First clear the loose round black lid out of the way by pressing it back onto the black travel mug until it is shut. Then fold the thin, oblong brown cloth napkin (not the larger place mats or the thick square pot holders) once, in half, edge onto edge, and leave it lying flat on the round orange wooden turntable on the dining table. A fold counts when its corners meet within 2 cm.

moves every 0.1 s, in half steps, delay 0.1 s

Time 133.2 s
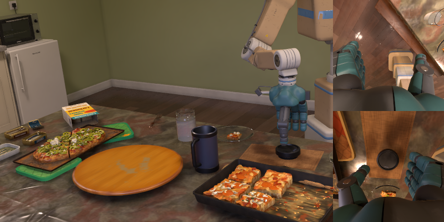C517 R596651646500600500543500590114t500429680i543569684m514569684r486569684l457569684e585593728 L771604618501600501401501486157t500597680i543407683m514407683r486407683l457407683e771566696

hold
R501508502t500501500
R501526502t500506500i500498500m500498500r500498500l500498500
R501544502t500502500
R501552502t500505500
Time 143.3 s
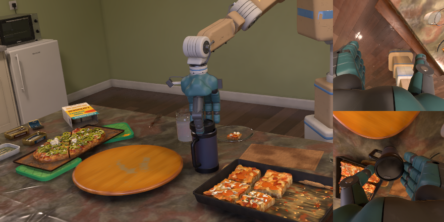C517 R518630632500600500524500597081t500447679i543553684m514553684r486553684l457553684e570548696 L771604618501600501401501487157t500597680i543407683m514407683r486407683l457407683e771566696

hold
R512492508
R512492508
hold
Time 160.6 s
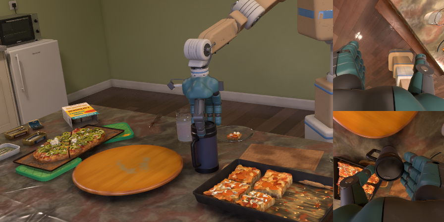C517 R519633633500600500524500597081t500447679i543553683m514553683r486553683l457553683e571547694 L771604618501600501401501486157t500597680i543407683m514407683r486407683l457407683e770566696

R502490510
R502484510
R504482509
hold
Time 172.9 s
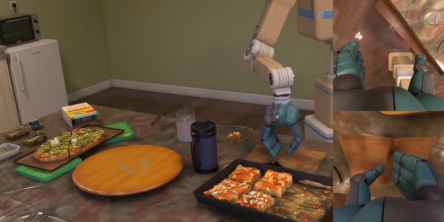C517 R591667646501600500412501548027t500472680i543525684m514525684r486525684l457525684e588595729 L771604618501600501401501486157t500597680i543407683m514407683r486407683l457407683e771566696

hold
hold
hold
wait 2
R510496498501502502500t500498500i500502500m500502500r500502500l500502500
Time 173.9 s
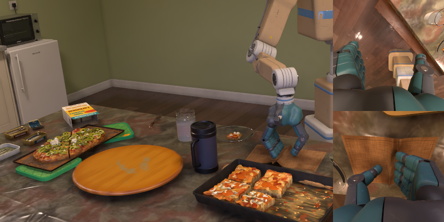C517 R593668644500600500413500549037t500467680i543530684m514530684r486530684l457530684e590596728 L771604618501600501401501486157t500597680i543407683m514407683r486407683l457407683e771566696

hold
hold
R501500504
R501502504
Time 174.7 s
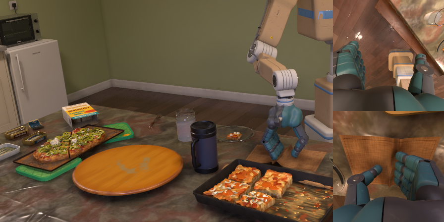C517 R593669644500600500412500548037t500467680i543530684m514530684r486530684l457530684e590596728 L771604618501600501401501486157t500597680i543407683m514407683r486407683l457407683e771566696

R501504504
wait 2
Rt500501500i500499500m500499500r500499500l500499500
R504502500t500506498i500497499m500497499r500497499l500497499
R506502500t500513496i500494498m500494498r500494498l500494498
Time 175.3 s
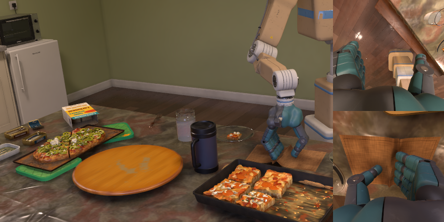C517 R593669644500600500412500548037t500467680i543530684m514530684r486530684l457530684e591596727 L771604618501600501401501486157t500597680i543407683m514407683r486407683l457407683e770566696

R506502500t500521493i500490497m500490497r500490497l500490497
R507502502t500520493i500491498m500491498r500491498l500491498
R509500501t500516495i500492499m500492499r500492499l500492499
R509498501t500511497i500494499m500494499r500494499l500494499
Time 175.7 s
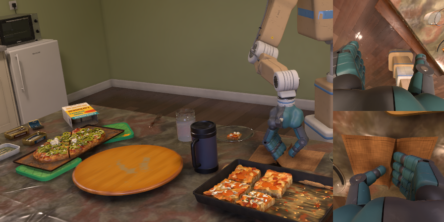C517 R594670644499600500413499548011t500485675i543521681m514521681r486521681l457521681e592597727 L771604618501600501401501487157t500597680i543407683m514407683r486407683l457407683e770566696

R501496504500500500500t500489506i500504502m500504502r500504502l500504502
Rt500488506i500505502m500505502r500505502l500505502
Rt500496503i500501501m500501501r500501501l500501501
Rt500510497i500495499m500495499r500495499l500495499
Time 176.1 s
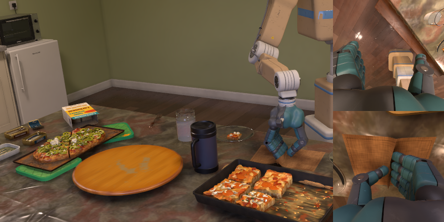C517 R594670643499600500412499548014t500482677i543521682m514521682r486521682l457521682e592597727 L771604618501600501401501486157t500597680i543407683m514407683r486407683l457407683e771566696

Rt500517493i500492498m500492498r500492498l500492498
Rt500515494
R503496501t500488505i500503502m500503502r500503502l500503502
hold
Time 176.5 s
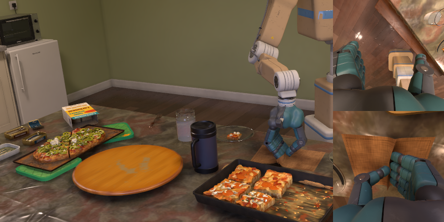C517 R594670644499600500412499548000t500494673i543515681m514515681r486515681l457515681e592597727 L771604618501600501401501486157t500597680i543407683m514407683r486407683l457407683e771566696

Rt500480508i500506503m500506503r500507503
R501498502t500490503r500504502
R503502501t500494502r500503502l500502501
R504504500t500499500r500501500
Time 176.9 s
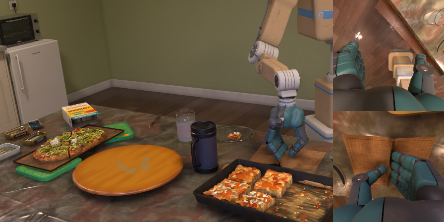C517 R594669643499600500412499548014t500480679i543520683m514520683r486520683l457520683e592597727 L771604618501600501401501486157t500597680i543407683m514407683r486407683l457407683e771566696

R506504500t500503499i500498499m500498499r500498499l500498499
R508504499t500510497i500495499m500495499r500495499l500495499
R508502499t500516493i500492497m500492497r500492497l500492497
R507502502t500519492i500492497m500492497r500492497l500492497
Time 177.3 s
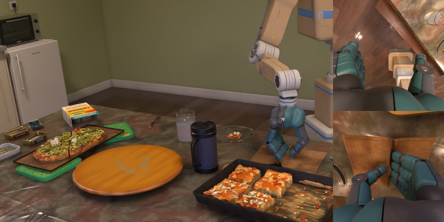C517 R595669643499600500412499548009t500483678i543518683m514518683r486518683l457518683e593597726 L771604618501600501401501486157t500597680i543407683m514407683r486407683l457407683e770566696

R507502502t500516493i500493498m500493498r500493498l500493498
R507500502t500510496i500495499m500495499r500495499l500495499
R507500502t500488507i500501503m500506503r500506503l500501503
Ri500500502l500500502
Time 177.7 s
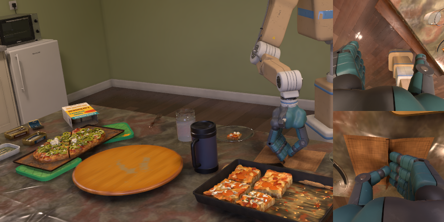C517 R596670642499600500412499548000t500493674i543513681m514513681r486513681l457513681e594597725 L771604618501600501401501486157t500597680i543407683m514407683r486407683l457407683e771566696

R505502502i500499502l500499502
Rt500492503i500497501l500497501
R501506504
hold
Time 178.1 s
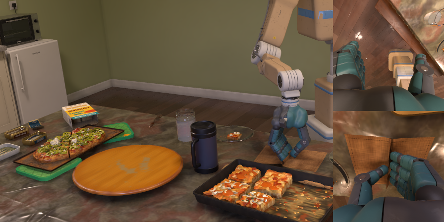C517 R597669642499600500412499548005t500484679i543515683m514515683r486515683l457515683e594597725 L771604618501600501401501486157t500597680i543407683m514407683r486407683l457407683e770566696

Ri500495500l500495500
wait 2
Rt500501500i500499500m500499500r500499500l500499500
R501506504t500510496i500495498m500495498r500495498l500495498
Rt500517492i500492497m500492497r500492497l500492497
Rt500519491i500491497m500491497r500491497l500491497
R501502504
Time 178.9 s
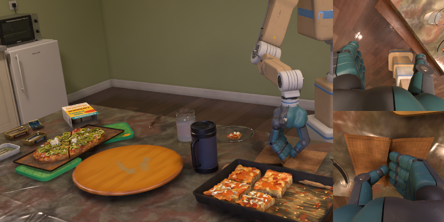C517 R596670642499600501412499548000t500490677i543511682m514511682r486511682l457511682e594597725 L771604618501600501401501487157t500597680i543407683m514407683r486407683l457407683e770566696

R503500503
Rt500514493i500494498m500494498r500494498l500494498
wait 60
R501488504
R501476504499500498500
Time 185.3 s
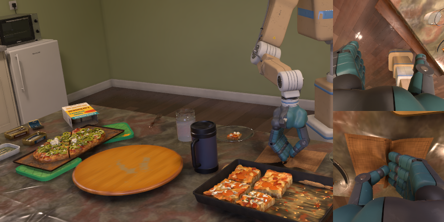C517 R597669642499600500412499548000t500490677i543510682m514510682r486510682l457510682e594597725 L771604618501600501401501486157t500597680i543407683m514407683r486407683l457407683e771566696

R499466503
R500462504499500498500
R501458504t500515493
R501452502
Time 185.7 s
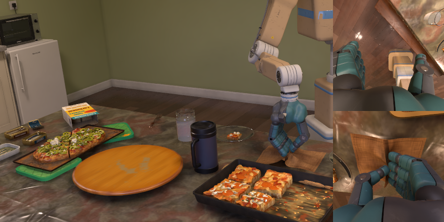C517 R597663642500600500412500548000t500490677i543510682m514510682r486510682l457510682e590596726 L771604618501600501401501486157t500597680i543407683m514407683r486407683l457407683e771566696

R501442502
R501434502
R501430502
R501428502
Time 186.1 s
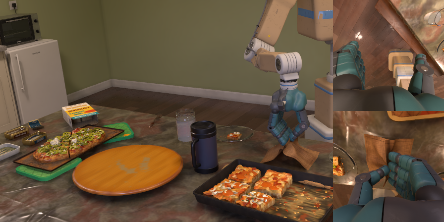C517 R596652642500600499412500548000t500491677i543511682m514511682r486511682l457510682e587593726 L771604618501600501401501486157t500597680i543407683m514407683r486407683l457407683e771566696

R501430502
R501432502
R501444502
R501458502
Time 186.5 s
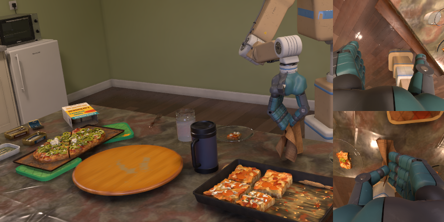C517 R596636642500600499412500548000t500491677i543511682m514511682r486511682l457510682e580588723 L771604618501600501401501486157t500597680i543407683m514407683r486407683l457407683e771566696

R501476502
hold
hold
R503496503
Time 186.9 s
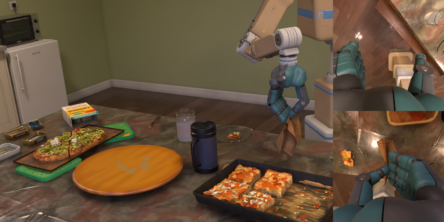C517 R596633642500600500412500548000t500491677i543511682m514511682r486511682l457510682e579586722 L771604618501600501401501486157t500597680i543407683m514407683r486407683l457407683e771566696

hold
hold
hold
hold
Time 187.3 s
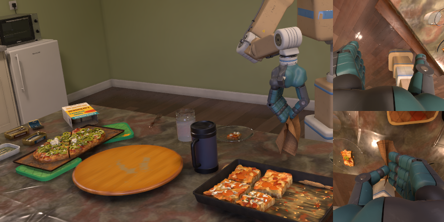C517 R596633642500600500412500548000t500491677i543511682m514511682r486511682l457510682e580586722 L771604618501600501401501486157t500597680i543407683m514407683r486407683l457407683e771566696

hold
hold
hold
hold
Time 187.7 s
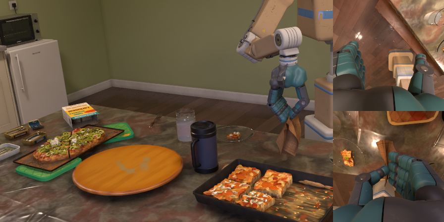C517 R596633642500600500412500548000t500491677i543511682m514511682r486511682l457510682e580586722 L771604618501600501401501486157t500597680i543407683m514407683r486407683l457407683e771566696

hold
hold
hold
hold
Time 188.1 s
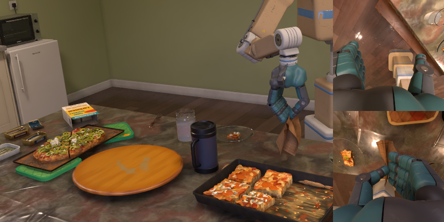C517 R596633642500600500412500548000t500491677i543511682m514511682r486511682l457510682e580586722 L771604618501600501401501486157t500597680i543407683m514407683r486407683l457407683e771566696

hold
hold
hold
hold
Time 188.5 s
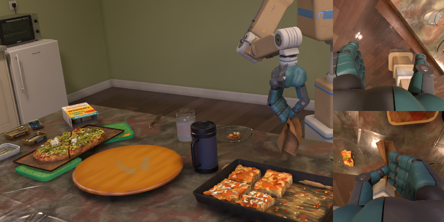C517 R596633642500600500412500548000t500491677i543511682m514511682r486511682l457510682e580586722 L771604618501600501401501486157t500597680i543407683m514407683r486407683l457407683e771566696

hold
hold
hold
hold
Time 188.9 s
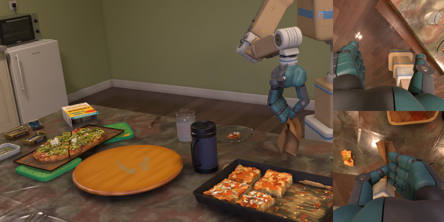C517 R596633642500600500412500548000t500491677i543511682m514511682r486511682l457510682e580586722 L771604618501600501401501486157t500597680i543407683m514407683r486407683l457407683e771566696

hold
hold
hold
hold
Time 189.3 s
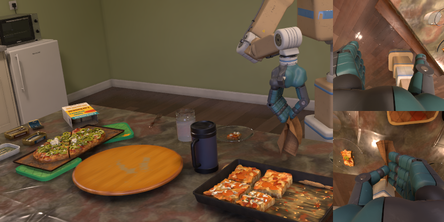C517 R596633642500600500412500548000t500491677i543511682m514511682r486511682l457510682e580586722 L771604618501600501401501486157t500597680i543407683m514407683r486407683l457407683e771566696

hold
hold
hold
hold
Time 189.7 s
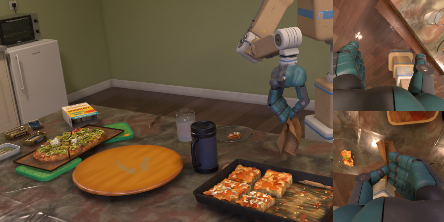C517 R596633642500600500412500548000t500491677i543511682m514511682r486511682l457511682e580586722 L771604618501600501401501486157t500597680i543407683m514407683r486407683l457407683e771566696

hold
hold
hold
hold
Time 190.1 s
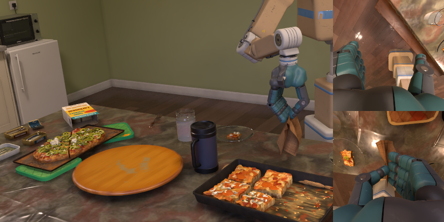C517 R596633642500600500412500548000t500491677i543511682m514511682r486511682l457511682e580586722 L771604618501600501401501486157t500597680i543407683m514407683r486407683l457407683e771566696

hold
hold
hold
hold
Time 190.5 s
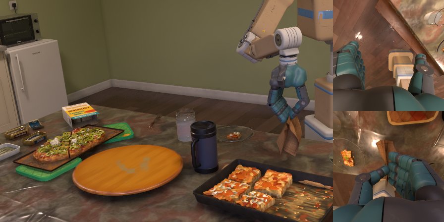C517 R596633642500600500412500548000t500491677i543511682m514511682r486511682l457511682e580586722 L771604618501600501401501486157t500597680i543407683m514407683r486407683l457407683e771566696

hold
hold
hold
hold
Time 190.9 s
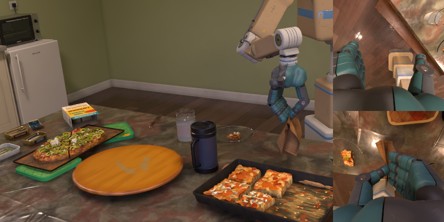C517 R596633642500600500412500548000t500491677i543511682m514511682r486511682l457511682e580586722 L771604618501600501401501486157t500597680i543407683m514407683r486407683l457407683e771566696

hold
hold
hold
hold
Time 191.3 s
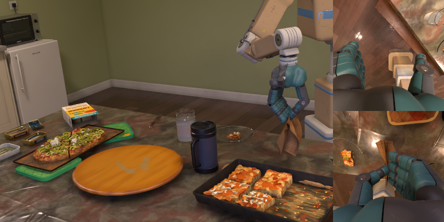C517 R596633642500600500412500548000t500491677i543511682m514511682r486511682l457511682e580586722 L771604618501600501401501486157t500597680i543407683m514407683r486407683l457407683e771566696

hold
hold
hold
hold
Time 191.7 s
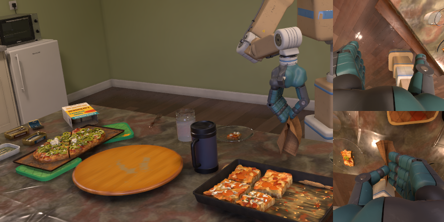C517 R596633642500600500412500548000t500491677i543511682m514511682r486511682l457511682e580586722 L771604618501600501401501486157t500597680i543407683m514407683r486407683l457407683e771566696

hold
hold
hold
hold
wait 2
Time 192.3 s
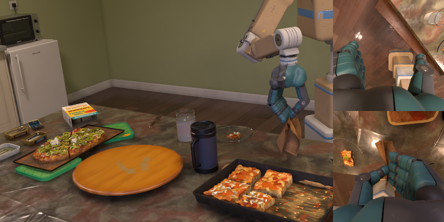C517 R596633642500600500412500548000t500491677i543511682m514511682r486511682l457511682e580586722 L771604618501600501401501486157t500597680i543407683m514407683r486407683l457407683e771566696

hold
hold
hold
hold
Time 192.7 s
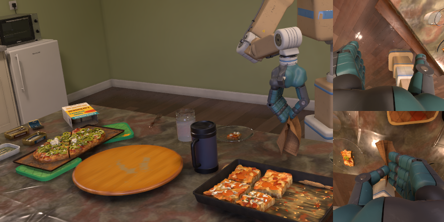C517 R596633642500600500412500548000t500491677i543511682m514511682r486511682l457511682e580586722 L771604618501600501401501486157t500597680i543407683m514407683r486407683l457407683e771566696

hold
hold
hold
hold
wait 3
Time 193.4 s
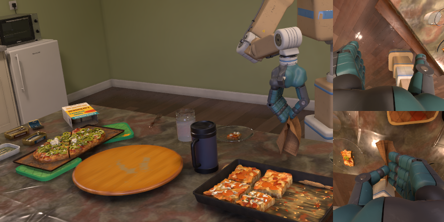C517 R596633642500600500412500548000t500491677i543511682m514511682r486511682l457511682e580586722 L771604618501600501401501486157t500597680i543407683m514407683r486407683l457407683e771566696

hold
hold
hold
hold
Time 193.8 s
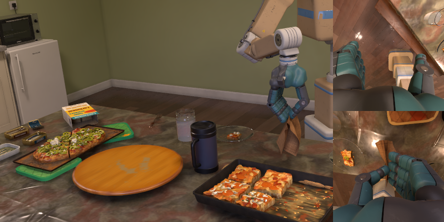C517 R596633642500600500412500548000t500491677i543511682m514511682r486511682l457511682e580586722 L771604618501600501401501486157t500597680i543407683m514407683r486407683l457407683e771566696

hold
hold
hold
hold
hold
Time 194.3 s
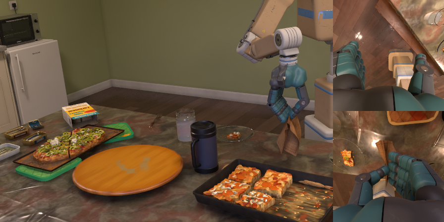C517 R596633642500600500412500548000t500491677i543511682m514511682r486511682l457511682e580586722 L771604618501600501401501486157t500597680i543407683m514407683r486407683l457407683e771566696

hold
hold
hold
hold
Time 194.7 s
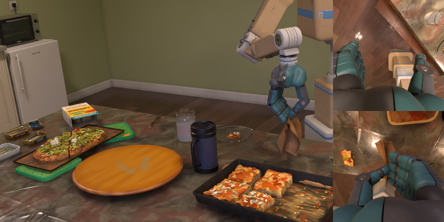C517 R596633642500600500412500548000t500491677i543511682m514511682r486511682l457511682e580586722 L771604618501600501401501486157t500597680i543407683m514407683r486407683l457407683e771566696

hold
hold
hold
hold
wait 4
